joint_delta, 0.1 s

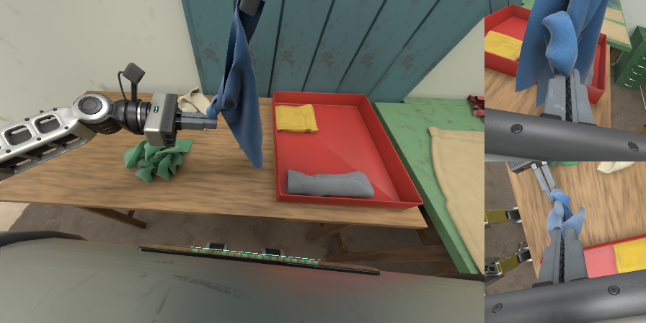R joints 142 21 -110 95 143 -69 -28, 379 19 1208, 8 37 -93, 100 2 9, 2. L joints 25 69 -41 125 134 -33 -71, 367 98 1010, 20 -96 -21, -98 -21 0, 3. Torso joints 410. Base. Head 5 58. Camera 109 6 1268, 53 5 -85, 9 -100 0

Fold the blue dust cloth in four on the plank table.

R500500500500500500500501 L500500500500499499500497 B500500500
